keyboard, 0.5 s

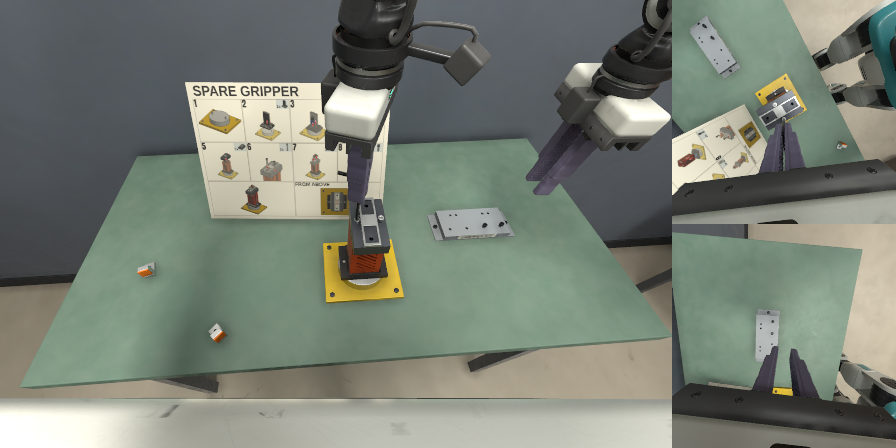R 351 346 338, 0 100 0, 0 0 -100, 22. L 32 300 275, 0 100 0, -32 0 -95, 4. Base. Head 0 54. Camera 1358, 0 81 58, 100 0 0

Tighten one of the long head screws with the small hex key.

L> d1 f5 w1 e29 x4
